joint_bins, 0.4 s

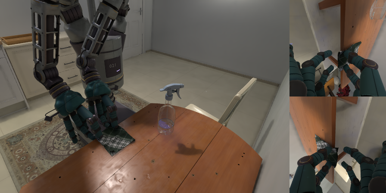R joints 13 52 -42 127 -56 -58 -166, 571 -457 788, 65 16 -74, -74 -7 -66, 47, tips 0 -39 232, 37 164 207, 0 36 235, -37 162 209. L joints -39 79 15 105 -123 56 -30, 570 -358 788, 66 -13 -74, 74 -3 67, 46, tips 0 39 232, 37 -164 206, 0 -35 235, -37 -164 207. Torso joints 119. Camera 1115 -721 1354, -56 64 -53, 74 67 2

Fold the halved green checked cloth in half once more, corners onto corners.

128 127 127 129 127 128 128 79 128 118 128 128 128 128 128 136 128 128 128 128 128 128 128 128 129 128 128 55 128 128 128 128 128 128 128 128 128 128 128 128 128
